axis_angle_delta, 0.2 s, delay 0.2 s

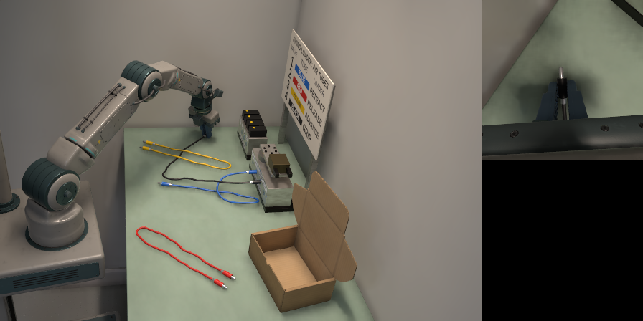R 628 440 874, 23 15 -96, 55 -84 0, 12. Base. Camera 66 -1159 1913, 34 76 -56, 93 -34 10

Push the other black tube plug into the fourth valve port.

position: 0.1 -0.2 2.8; rotation: -0.48 0.04 -0.88 1.1; gripper: 0.0
base: 0.0 0.0 -0.1
